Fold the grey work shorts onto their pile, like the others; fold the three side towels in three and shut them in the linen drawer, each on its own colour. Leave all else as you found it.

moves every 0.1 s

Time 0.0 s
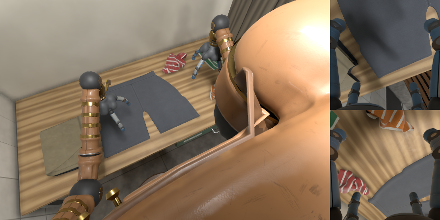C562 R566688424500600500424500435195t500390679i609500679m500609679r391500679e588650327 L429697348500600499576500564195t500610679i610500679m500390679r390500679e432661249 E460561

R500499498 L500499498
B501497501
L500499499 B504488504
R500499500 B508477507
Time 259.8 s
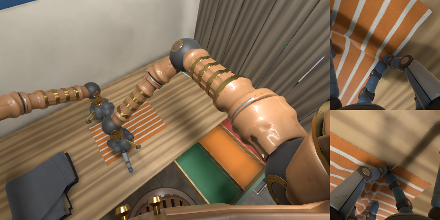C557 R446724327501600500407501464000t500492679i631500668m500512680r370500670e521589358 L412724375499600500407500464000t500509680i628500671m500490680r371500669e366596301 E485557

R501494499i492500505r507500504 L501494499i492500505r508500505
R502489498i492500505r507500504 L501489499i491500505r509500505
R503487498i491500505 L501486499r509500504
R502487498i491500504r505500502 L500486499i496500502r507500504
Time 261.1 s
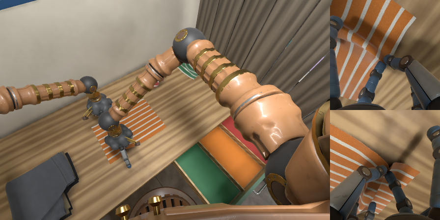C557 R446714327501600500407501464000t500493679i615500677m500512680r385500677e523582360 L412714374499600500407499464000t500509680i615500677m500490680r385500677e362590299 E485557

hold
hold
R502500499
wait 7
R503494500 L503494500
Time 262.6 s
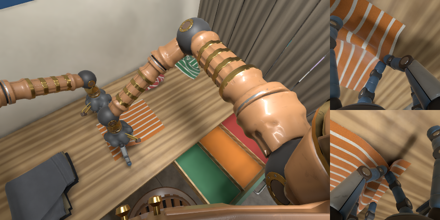C557 R448704327500600500407500464000t500493679i615500677m500512680r385500677e526575362 L414703375500600501407500464000t500509680i615500677m500490680r385500677e361584300 E485557

R507474498e508483504 L506474500
R506473499e509481504 L504473501
R505473499e508482503 L503474499
R505473498499499500500e509483503 L504473499
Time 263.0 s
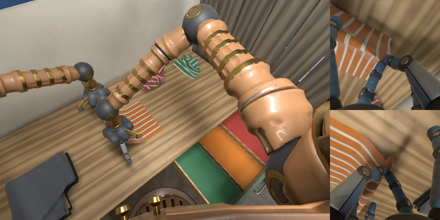C557 R450692327500600500407500464000t500493679i615500677m500512680r385500677e530567364 L415692375500600501407500464000t500509680i615500677m500490680r385500677e359577299 E485557

R504473499e508483502 L504473499e500494502
R503474498500500500500e506485501 L504474498e498489499
R501473498e504484501 L502473498e498484500
R501475496e503484500 L502474498e498486499
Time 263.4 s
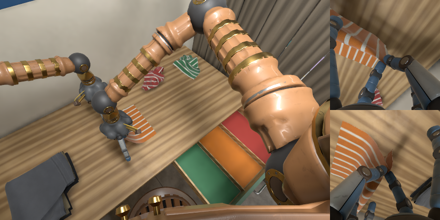C557 R451680327500600500407500464000t500493679i615500677m500512680r385500677e532558364 L416680375500600501407500464000t500509680i615500677m500490680r385500677e357570298 E485557

R501474496e504485500 L502473497e498487499
R501472497e505484500 L501472497e498485498
R502472496e505484499 L501474495e496487497
R502473495e504484499 L501473495e497487496
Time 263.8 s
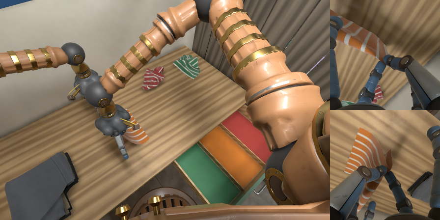C557 R451667325499600500407500464000t500493679i615500677m500512680r385500677e534549364 L416668373500600501407501464000t500509680i615500677m500490680r385500677e355562296 E485557

R501474495e504485499 L500472495e497487497
R501473495e503485498 L500472496e498486497
R501474494e504486498 L499474497e498487497
R500474496e504486498 L499473497e498486496
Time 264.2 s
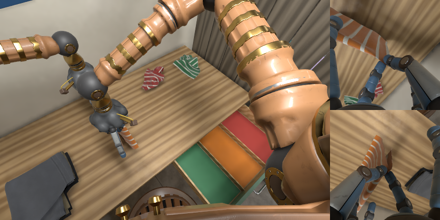C557 R451656323499600500407500464000t500493679i615500677m500512680r385500677e536542363 L415656372500600501407501464000t500509680i615500677m500490680r385500677e354555294 E485557

R500476496e503488498 L500473496500500500500e498487496
R500480497 L499479495e499491497
R499485498 L499485496e499495498
R500492498 L501493498e501499501
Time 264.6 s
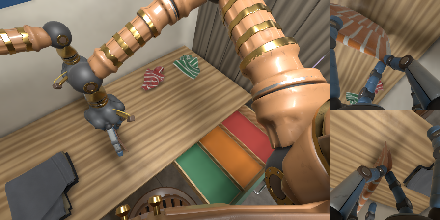C557 R450648322500600500407500464000t500493679i615500677m500512680r385500677e537537362 L415648371500600501407501464000t500509680i615500677m500490680r385500677e352550291 E485557

hold
hold
hold
hold
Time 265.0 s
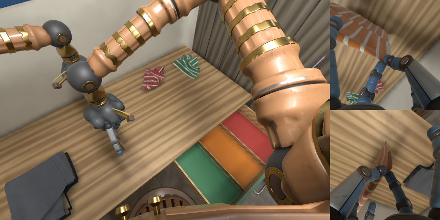C557 R450648322500600500407500464000t500493679i615500677m500512680r385500677e537536362 L415648371500600501407501464000t500509680i615500677m500490680r385500677e352549291 E485557

L501498498
hold
hold
hold
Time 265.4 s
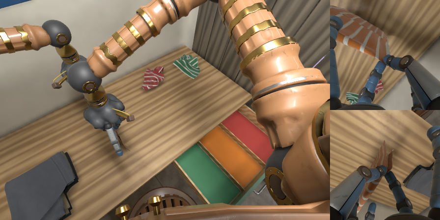C557 R450648322500600500407500464000t500493679i615500677m500512680r385500677e537536362 L415648370500600501407501464000t500509680i615500677m500490681r385500677e352549291 E485557

hold
hold
hold
hold
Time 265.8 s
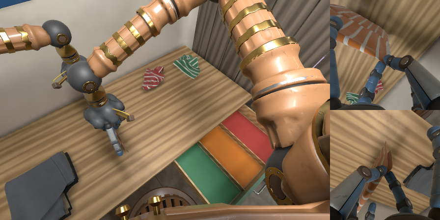C557 R450648322500600500407500464000t500493679i615500677m500512680r385500677e537536362 L415648370500600501407501464000t500509680i615500677m500490681r385500677e352549291 E485557

hold
hold
hold
hold
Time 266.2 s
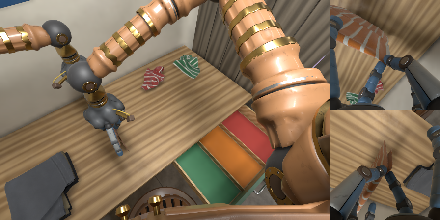C557 R450648322500600500407500464000t500493679i615500677m500512680r385500677e537536362 L415648370500600501407501464000t500509680i615500677m500490681r385500677e352549291 E485557

hold
hold
hold
hold
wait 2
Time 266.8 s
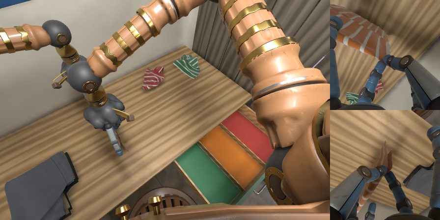C557 R450648322500600500407500464000t500493679i615500677m500512680r385500677e537536362 L415648370500600501407501464000t500509680i615500677m500490681r385500677e352549291 E485557

hold
hold
hold
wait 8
R503503503 L505503502
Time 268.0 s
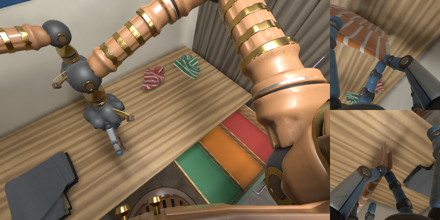C557 R450648322500600500407500464000t500493679i615500677m500512680r385500677e537536362 L415648370500600501407501464000t500509680i615500677m500490681r385500677e352549291 E485557

R506507507 L509506505
R511511510 L514510508
R515513511 L517512510499500501500
R518513512e515506504 L520512511
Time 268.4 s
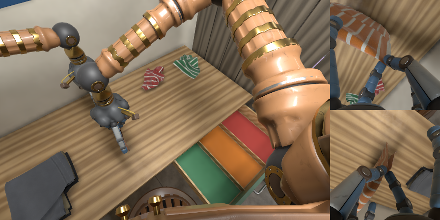C557 R454652327500600500407500464000t500493679i615500677m500512680r385500677e542539364 L420652374500600500407500464000t500509680i615500677m500490681r385500677e357553297 E485557

R519512511 L521510511
R519512510 L519510511501500500500
R519513510 L518513510e515511516
R518513510 L517515510e516511516
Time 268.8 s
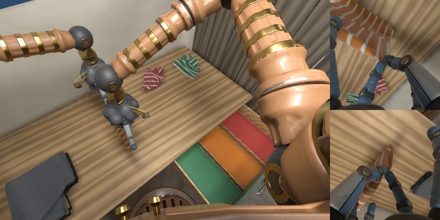C557 R461659332500600500407500464000t500493679i615500677m500512680r385500677e549542365 L428658379500600500407500464000t500509680i615500677m500490681r385500677e363557304 E485557

R517514510e513507502 L516515510e516513516
R517515511e513506503 L517515509e516514515
R516516510e513509503 L517516509
R517518510e513512502 L516517509
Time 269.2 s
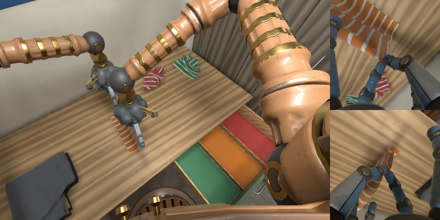C557 R469667337500600500407500464000t500493679i615500677m500512680r385500677e555545366 L435666384500600500407500464000t500509680i615500677m500490681r385500677e369563310 E485557

R517516511e513510501 L516515510
R516516511 L516516510
R515516509 L515517509
R515516508 L515517508
